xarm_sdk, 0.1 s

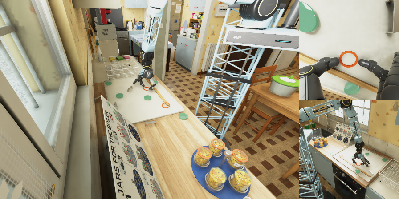R 220 -594 17, 0 0 -100, -27 -96 0, 52, tips 0 -39 161, 30 125 157, 0 36 163, -30 125 156. Camera 1113 -154 589, -75 -34 -57, -43 90 2
arm.set_servo_cartesian([220.4, -594.2, 17.1, -180.0, 0.2, -15.9])
arm.set_gripper_position(289)
arm.move_thumb(0.0, -38.6, 161.0)
arm.move_index(30.3, 125.0, 156.6)
arm.move_middle(0.0, 36.5, 163.0)
arm.move_ring(-30.3, 125.2, 156.4)

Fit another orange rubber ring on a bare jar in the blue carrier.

arm.set_servo_cartesian([220.5, -592.7, 9.6, -180.0, 0.2, -15.9])
arm.set_gripper_position(288)
arm.move_thumb(0.0, -38.2, 160.6)
arm.move_index(30.3, 125.4, 156.9)
arm.move_middle(0.0, 36.6, 162.9)
arm.move_ring(-30.3, 124.9, 156.7)
